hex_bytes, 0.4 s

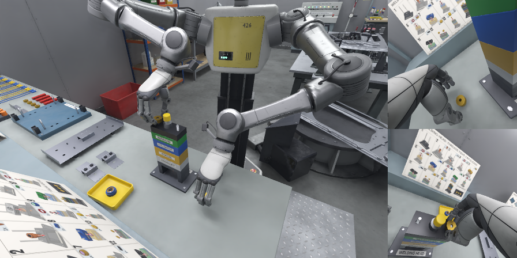R -129 317 521, 0 100 0, -78 0 -62, 20, tips 15 31 134, 25 67 135, 7 69 136, -11 62 132. L 27 516 389, 0 100 0, 54 0 84, 67, tips 12 -10 134, 25 -92 135, 6 -93 135, -11 -93 131. Base. Camera 570, -2 57 82, 100 4 0

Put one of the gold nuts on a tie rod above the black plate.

802803804802805816C817FF6D685A81589D82F80989683B80081480080080080080080080059D800800800800800800800800800800800800800800800
